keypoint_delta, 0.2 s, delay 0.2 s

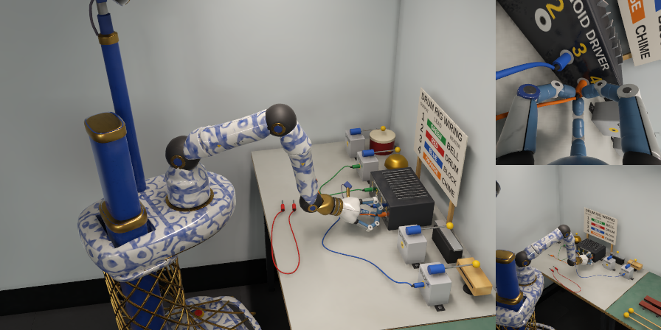R 367 1145 1476, 92 37 11, 28 -46 -84, 10, tips 0 -14 132, 13 7 133, -10 5 132. Base. Camera 1188, -3 53 85, 100 6 0

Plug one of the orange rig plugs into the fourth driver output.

R499499499496506509502497492t500494500i505503500m493505501 B500500500
